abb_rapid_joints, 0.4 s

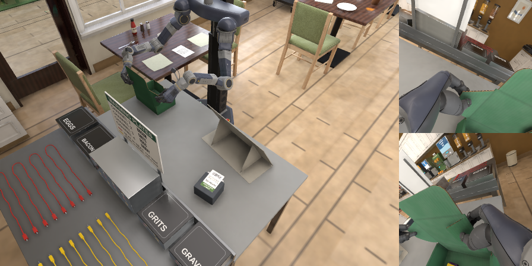R joints 29 49 -41 64 80 -55 25, 659 -82 962, -3 90 -43, 100 -1 -9, 2, tips 14 39 123, 23 57 125, 6 56 124, -10 43 57, -21 41 52. L joints 39 40 -45 88 38 -55 65, 651 163 964, 38 -75 -54, -86 -50 9, 0, tips 15 -40 124, 23 -51 124, 7 -53 125, -10 -43 56, -22 -42 51. Torso joints 551. Base. Camera 1352 1228 2035, -47 -47 -75, -71 71 0
T_ROB_R: MoveAbsJ [29.0,49.3,-41.3,64.1,80.0,-55.2,25.1], vmax, fine, tool0;
T_ROB_R: g_MoveTo 2.4;
T_ROB_R: Set_thumb [14.1,39.0,123.0];
T_ROB_R: Set_index [23.2,56.6,124.6];
T_ROB_R: Set_middle [6.3,56.2,123.9];
T_ROB_R: Set_ring [-9.9,42.7,57.2];
T_ROB_R: Set_little [-21.4,41.2,52.1];
T_ROB_L: MoveAbsJ [39.1,40.0,-45.4,88.4,37.8,-55.1,65.5], vmax, fine, tool0;
T_ROB_L: g_MoveTo 0.0;
T_ROB_L: Set_thumb [14.7,-40.2,123.5];
T_ROB_L: Set_index [22.6,-51.4,124.4];
T_ROB_L: Set_middle [7.0,-52.8,124.9];
T_ROB_L: Set_ring [-10.1,-43.2,55.8];
T_ROB_L: Set_little [-21.9,-41.7,50.7];
Set_torso [551.4];
Set_base [0.0,0.0,0.0];

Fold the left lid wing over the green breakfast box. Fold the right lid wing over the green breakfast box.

T_ROB_R: MoveAbsJ [29.0,49.3,-41.3,64.2,80.0,-55.2,25.1], vmax, fine, tool0;
T_ROB_R: g_MoveTo 0.0;
T_ROB_R: Set_thumb [17.0,63.0,112.0];
T_ROB_R: Set_index [21.5,44.3,119.4];
T_ROB_R: Set_middle [5.0,45.2,117.9];
T_ROB_R: Set_ring [-10.7,43.0,55.9];
T_ROB_R: Set_little [-21.4,42.2,50.9];
T_ROB_L: MoveAbsJ [33.3,33.7,-45.5,98.9,11.6,-63.2,87.5], vmax, fine, tool0;
T_ROB_L: Set_thumb [20.3,-72.5,106.7];
T_ROB_L: Set_index [19.7,-37.1,117.3];
T_ROB_L: Set_middle [4.6,-34.4,113.5];
T_ROB_L: Set_ring [-10.2,-43.5,55.6];
T_ROB_L: Set_little [-21.5,-41.7,50.7];
